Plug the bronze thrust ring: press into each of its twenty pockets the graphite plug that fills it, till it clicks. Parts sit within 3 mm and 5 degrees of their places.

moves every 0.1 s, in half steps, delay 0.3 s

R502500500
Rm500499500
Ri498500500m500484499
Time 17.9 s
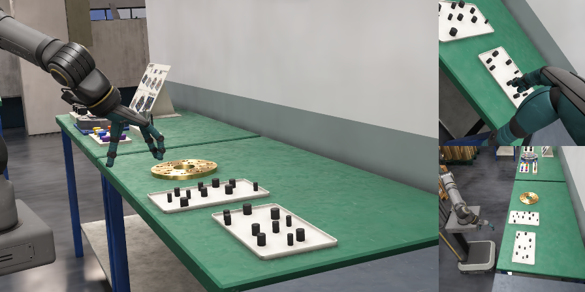C511 R451553518500600496585502553081t513490603i518589604m503590605e367486539

Ri496500500m500463488
Ri496500500m501452468
Ri497500500m502462462
Rm502482471
hold
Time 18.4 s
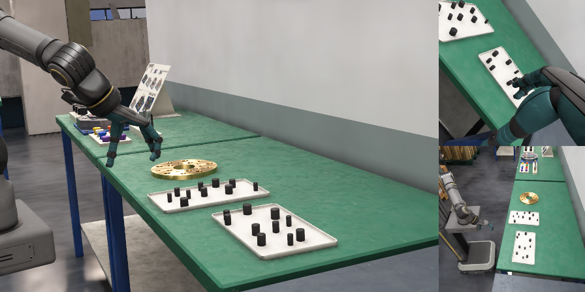C511 R451553518500600496585502553074t513490603i515589604m503564600e367486539

Rm500498494
Rm500500496
R502504500m500500497
R502518500e500518500
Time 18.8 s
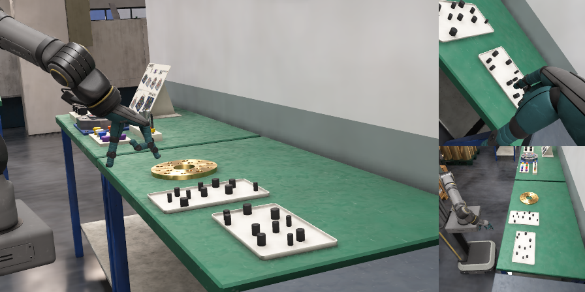C511 R451553518500600496585502553061t513490603i513589604m505537566e367486539

R500536502e500536500
R500552502e500548500
R502556500e502548498
R502554500e502548498
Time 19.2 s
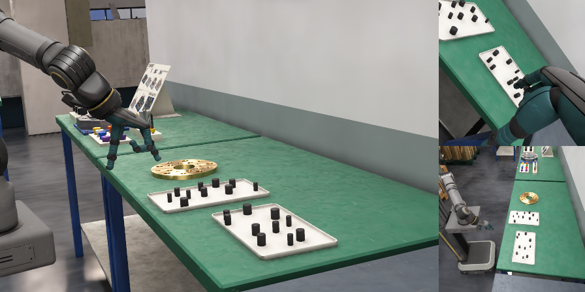C511 R451555518500600496585502553061t513489603i513589604m505537563e368486539

R502550500e500548500
R502544502e500548502
R502534500e498548502
R502518500e496532502
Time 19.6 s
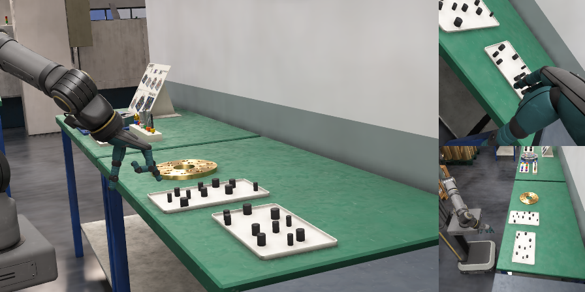C511 R451566518500600496585502553061t513489603i513589604m505537563e368496539

hold
hold
hold
hold
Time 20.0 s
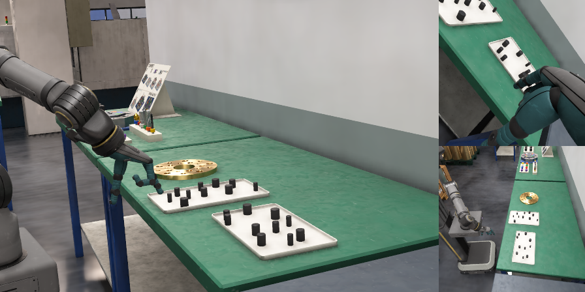C511 R451571518500600496585502553061t513489603i513589604m505537563e367504539

hold
B501504495
B506516480
B511529463
B515537454
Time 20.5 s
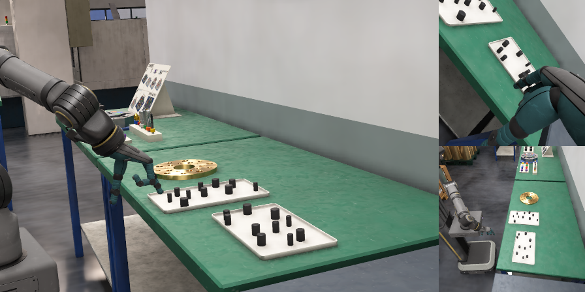C511 R451571518500600496585502553061t513489603i513589604m505537563e367504539

B514536455
B510527467
B504512485
hold
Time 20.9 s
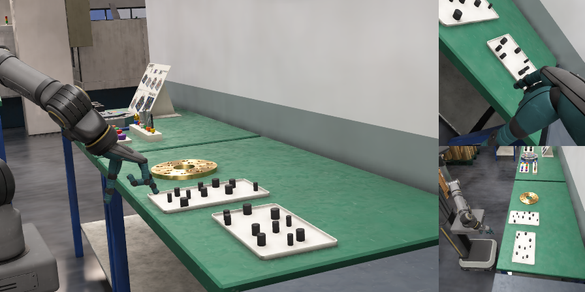C511 R448571520500600496589502545061t513489603i513589604m505537563e366504549

hold
hold
hold
hold
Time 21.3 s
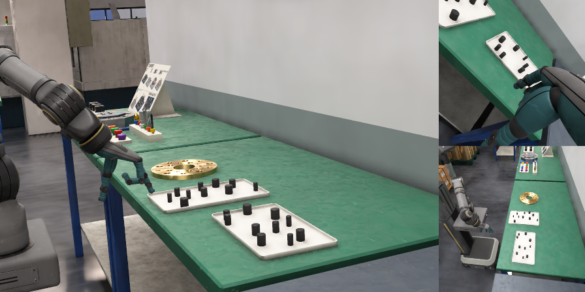C511 R446572522500600496592502540061t513489603i513589604m505537563e366504556

R502500502
R510502507t500506501i499495501
R521504517t500511501i499489501
R536506530500498500500t500512501i500488501
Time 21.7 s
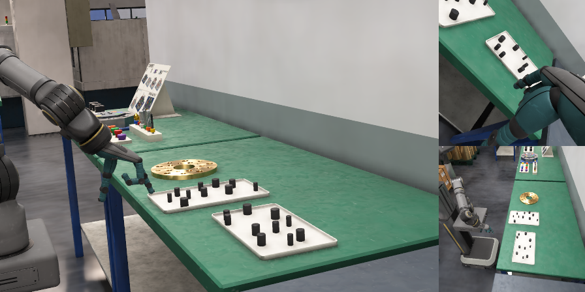C511 R446572522500600496592502540061t513489603i513589604m505537563e366504556

R547508543t500513500i500487500
R555508559500498500500t500512500i500488500
R562508573500498500500t500513500i500488500
R573506588t500513500i500488500
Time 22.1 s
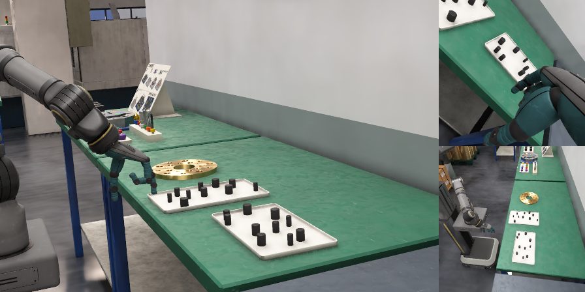C511 R450572526500600496591502540044t513500605i513577605m505537563e367504555

R580506600500498498500t500507500i500494500m500500499
R576506608500496498500t500498500i500499500
R569508612t500501500i500497500
R563506615t500503500
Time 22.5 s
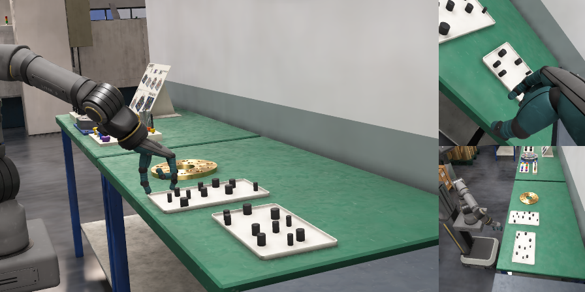C511 R463574540499600496591502541023t513515605i513563605m505537563e371504553

R561504615502498500500i500497500m500500501
R557504619502496500500t500505499i500495499m500500501
R553508623t501515496i502485496m500500498
R547510624500496498500t500503500i500497500m499500500
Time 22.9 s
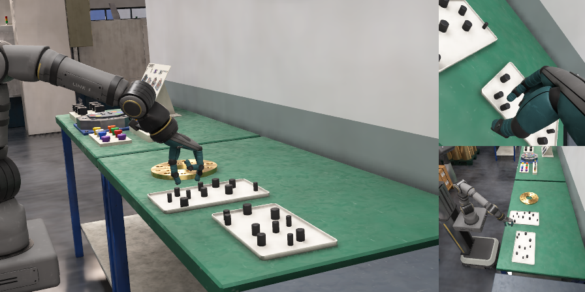C511 R476575561499600496590502543020t513516605i513560605m505537562e379505551

R543512622t500498501i500504501m500500501
R541512622500496498500i499509502m500500501
R539512624
R537516622
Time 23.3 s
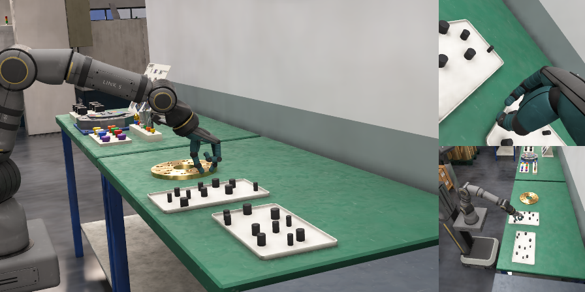C511 R485577585499600496589502545007t513525603i514552604m505537561e390509552

R533518620500498498500
R529518615500496498500
R526518607
R523520589
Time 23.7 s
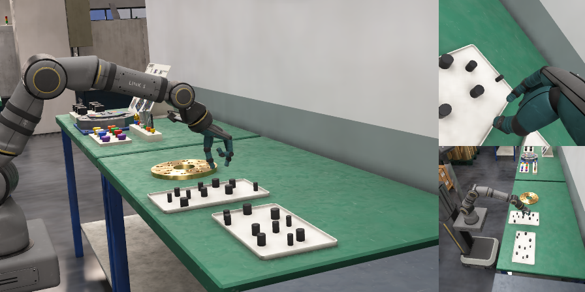C511 R493579608499600496588502547016t513519605i513559605m505537562e402515560

R518524571502498500500
R515524547
R510524529
R507522514
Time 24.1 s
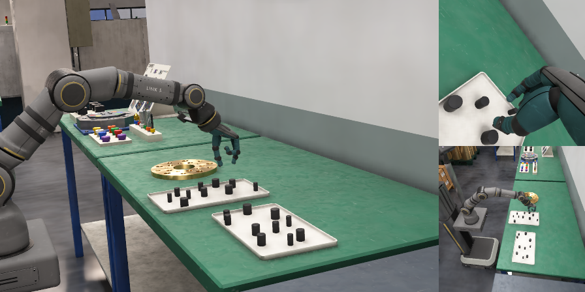C511 R497583628500600496588502548016t513519605i513560605m505537562e411524571

R502518504
R502514500
R502508498
hold
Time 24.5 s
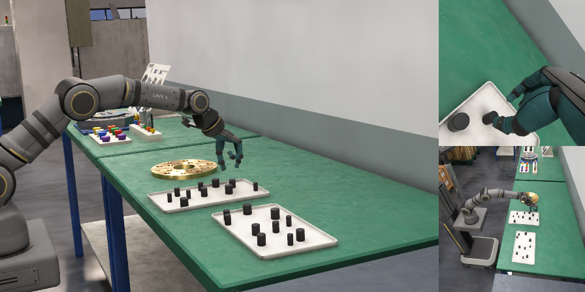C511 R499588633500600496587502549016t513519605i513560605m505537562e414529575

R500502498
hold
hold
hold
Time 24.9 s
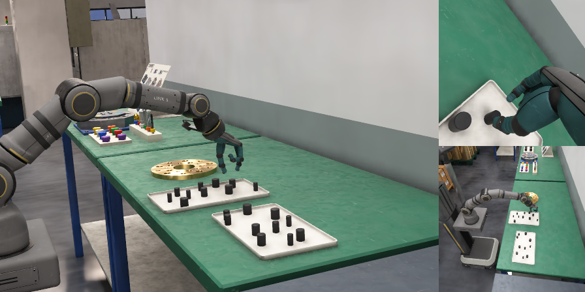C511 R499589633500600497587502549016t513519605i513560605m505537562e414530576

hold
hold
R500498498
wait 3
R502512494
R502524492
R501530490
R502526492
R500524494
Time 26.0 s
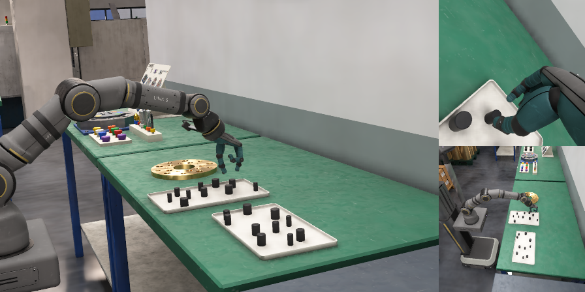C511 R499590633500600497587502549016t513519605i513560605m505537562e414530575

R500518498
R500512500
R500504500
hold
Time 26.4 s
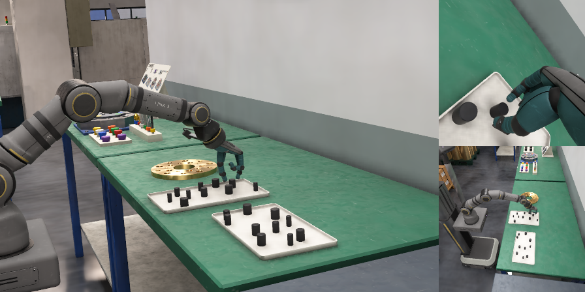C511 R499595632500600497587502549016t513519605i513560605m505537562e415530575

hold
hold
Rt500506500i500496500
R502498498
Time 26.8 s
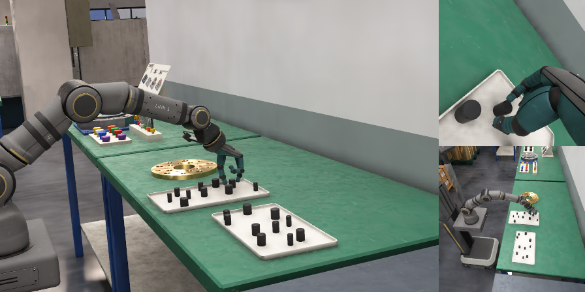C511 R499597632500600497587502549016t513519605i513560605m505537562e415531575

Rt500506500i500495500
Rt500505500i500495500
Rt500505500i500495500
Rt500505500i500495500
Rt500503499i500497499
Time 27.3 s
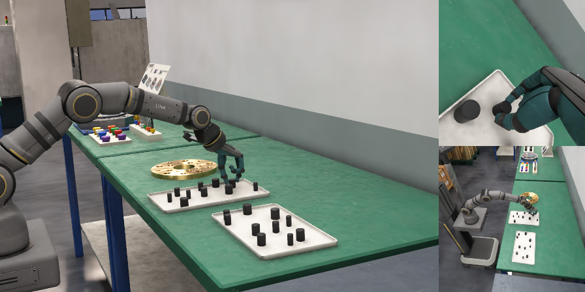C511 R499597631500600497587502549009t513525605i513555605m505537562e415531575

Rt500506498i501494498m500500498
R500494498m500500497
R500482498t500508498i501492498
R498468502498498500500m500500497
R494454508
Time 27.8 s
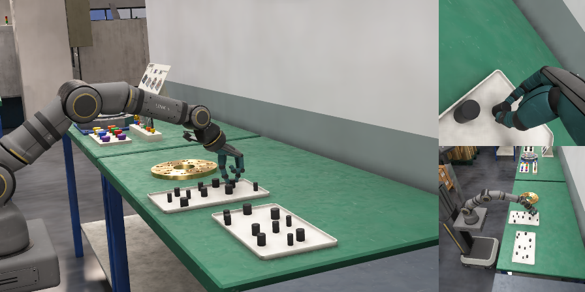C511 R500597631500600497587502549006t513527605i513553605m505537562e415531575

R483448525500494500500
R467452548500490500500t501508498m500500497
R450462571500486500500
R437474588500484500500
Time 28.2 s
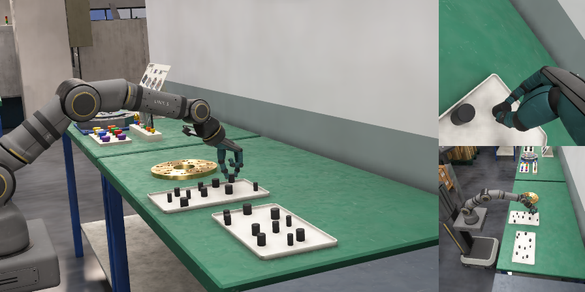C511 R499592632500600496587502549005t513527605i513553605m505537558e415530575

R429484596500482500500
R424490601500482500500
R424498601500484500500
R429504596502484500500
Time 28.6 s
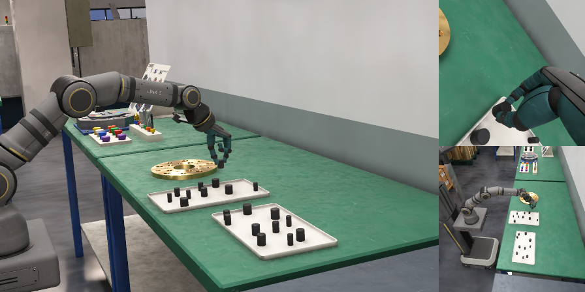C511 R491584644500600496583502556005t513527605i513553605m505537556e411528579

R439510584502486500500
R450512569500488500500
R463512552500490500500
R474514538500492500500
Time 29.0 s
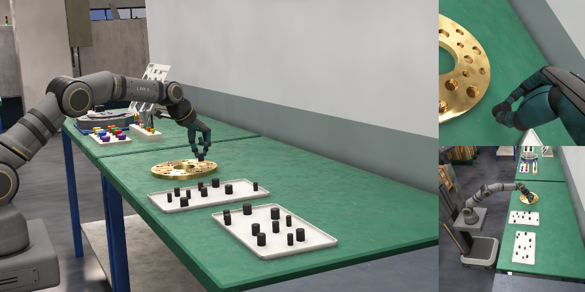C511 R476583663501600496576502565005t513527605i513553605m505537555e407529587

R483516521
R492516508502498500500
R498516500
R502512500
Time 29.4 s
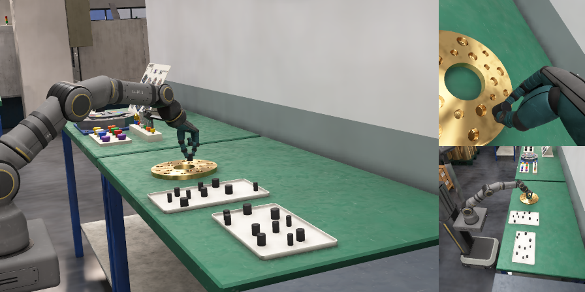C511 R468586674501600496571502570005t513527605i513553605m505537555e406533592

R502508500
hold
hold
R500500498
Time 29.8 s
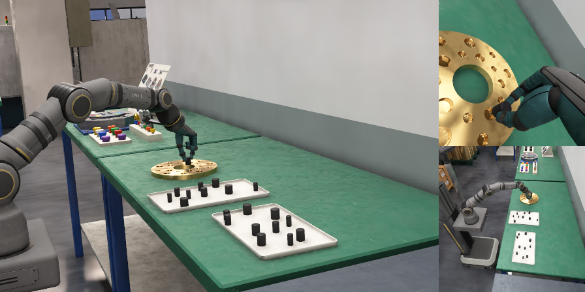C511 R467589676501600496570502571005t513527605i513553605m505537555e405534593

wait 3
R500508498
R500516498
R500520498
R500516498
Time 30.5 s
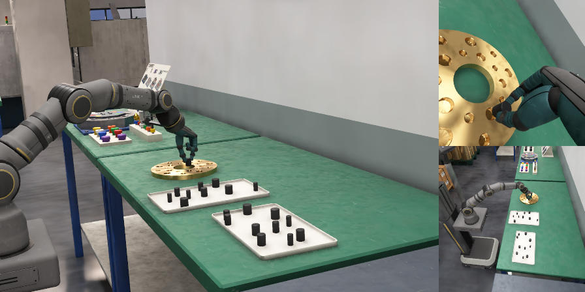C511 R467590676501600496570502571005t513527605i513553605m505537555e406534593

hold
hold
hold
R504500500
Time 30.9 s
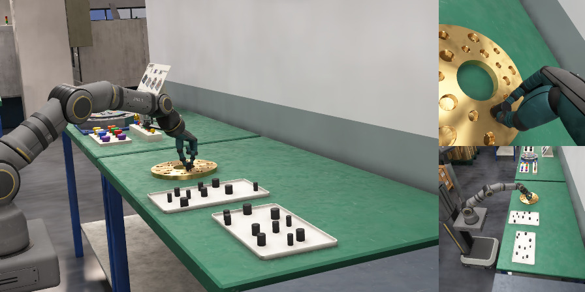C511 R467593676501600496570502571005t513527605i513553605m505537555e406534593

hold
R504504502
R502504502
R502506500
R502506500
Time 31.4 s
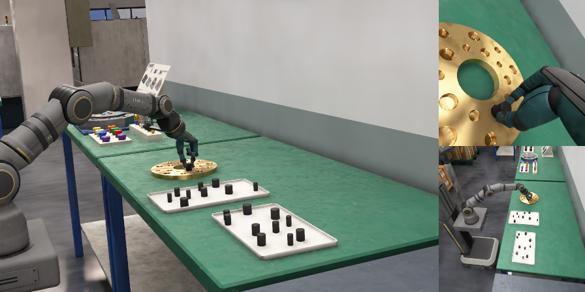C511 R468594676501600496570502571005t513527605i513553605m505537555e406535594

hold
R502506500
hold
hold
